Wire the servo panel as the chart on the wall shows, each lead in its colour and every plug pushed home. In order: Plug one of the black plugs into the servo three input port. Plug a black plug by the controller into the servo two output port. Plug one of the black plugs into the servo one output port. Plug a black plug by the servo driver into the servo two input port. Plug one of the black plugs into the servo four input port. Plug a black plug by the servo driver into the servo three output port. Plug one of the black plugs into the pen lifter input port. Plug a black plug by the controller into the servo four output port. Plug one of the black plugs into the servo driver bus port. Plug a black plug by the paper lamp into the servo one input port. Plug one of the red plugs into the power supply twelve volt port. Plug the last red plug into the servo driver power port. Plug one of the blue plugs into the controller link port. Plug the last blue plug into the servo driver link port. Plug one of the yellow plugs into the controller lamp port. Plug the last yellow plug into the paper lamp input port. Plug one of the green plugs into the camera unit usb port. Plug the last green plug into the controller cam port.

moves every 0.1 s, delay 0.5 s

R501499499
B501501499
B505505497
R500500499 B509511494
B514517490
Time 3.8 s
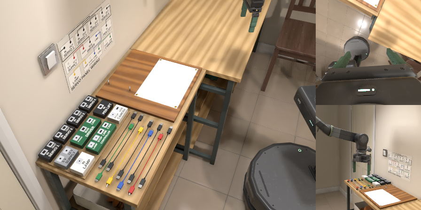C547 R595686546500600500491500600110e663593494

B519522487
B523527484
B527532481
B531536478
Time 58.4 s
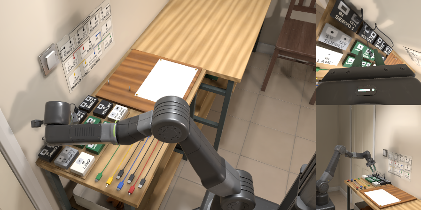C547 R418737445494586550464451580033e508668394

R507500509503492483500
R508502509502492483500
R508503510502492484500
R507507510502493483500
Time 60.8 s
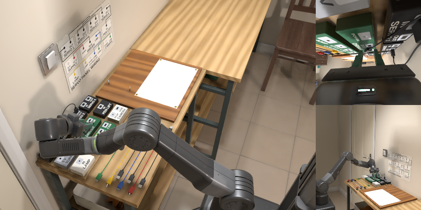C547 R429753462539565565413501550033e490685400

hold
hold
hold
hold
hold
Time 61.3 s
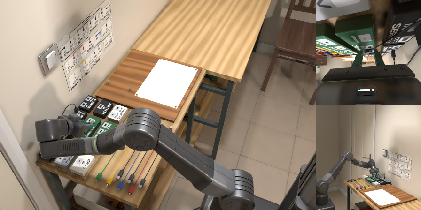C547 R429753462539565565413501550021e490685400

R501494500500502504500
R501488500500503508500
R501484501500504512500
R501484501500505515500
R499486502499507517500
R498488502499507517500
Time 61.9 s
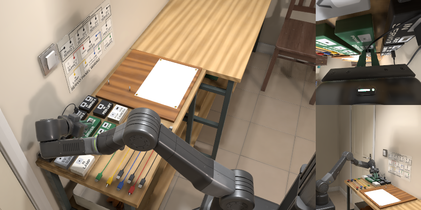C547 R429753462538566565414499551014e490685400

R498491502498507517500
R498493502498507517500
R497495503498508517500
R497497503498508517500
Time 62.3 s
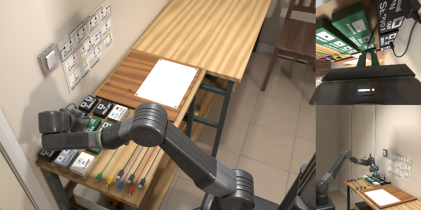C547 R429746462528573562420482557014e496678400

R497498503497508517500
R496498503496508517500
R496498503496508516500
R496498503496508516500
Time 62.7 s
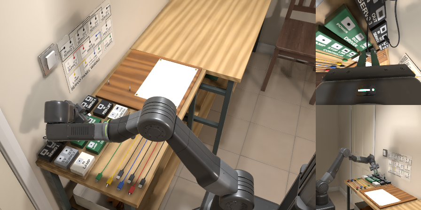C547 R427744463516580558434465566014e502673401

R495498503495509516500
R495498502495509516500
R495499502495508516500
R496499502494508516500
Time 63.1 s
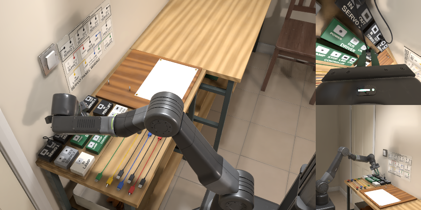C547 R426743465503584554450455574014e506670402

R496498503493509515500
R495498503493509515500
R494498502493509515500
R495498502493509515500
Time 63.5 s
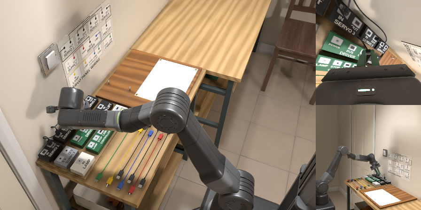C547 R423743466488587548475451583014e511667403

R495498502492508515500
R494499502492508515500
R493500502491509514500
R493500502491509514500
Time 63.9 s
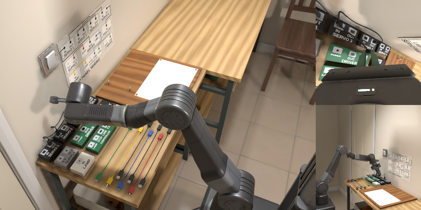C547 R421743467476587542494456589014e514665404

R492501502490508514500
R492503502490507513500
R491506503490507513500
R491507503491507512500
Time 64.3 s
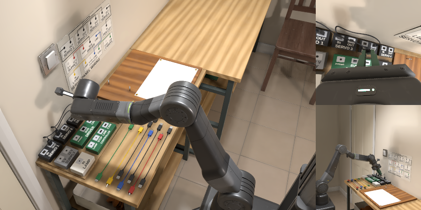C547 R418742468462585536515467593014e517664405

R492507502492506509500
R494505501494504507500
R497503501497502504500
hold
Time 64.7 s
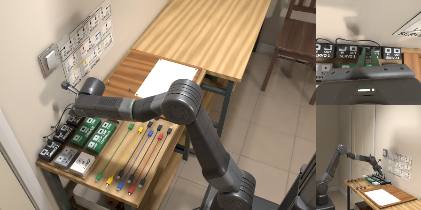C547 R414744469449581529531486594014e518663407

hold
hold
R501499499
R501500499
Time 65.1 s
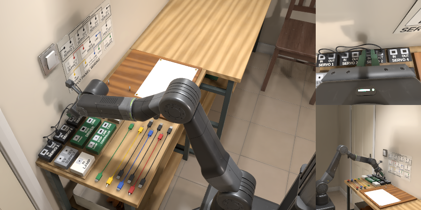C547 R410747470441577525540500592014e517665409

R501502499
R500504499
R500504499
R501504500
R501504500
R501506500
R501507499
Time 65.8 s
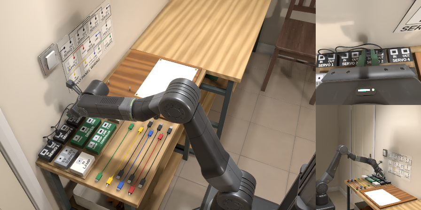C547 R411748470441577525540500592014e516665410

R501508499
R501509499
R501511500
R500512500
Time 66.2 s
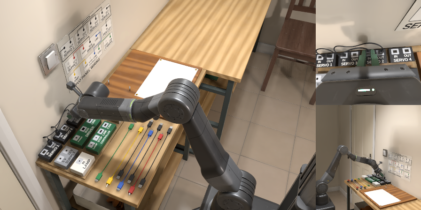C547 R410749470441576525540500592014e516665410

R500511500
R500513499
R500515499
R500518499
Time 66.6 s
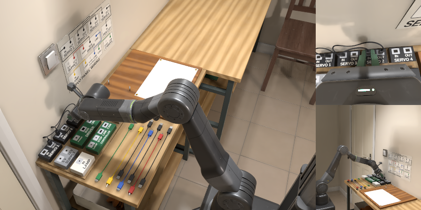C547 R411750470440576526540500592014e516665410

R500501500499500498500
hold
hold
hold
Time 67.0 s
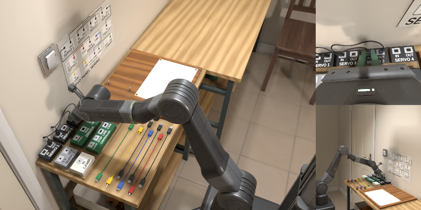C547 R411751470439575526540500592014e515666410

hold
hold
R501499500500500500500
hold
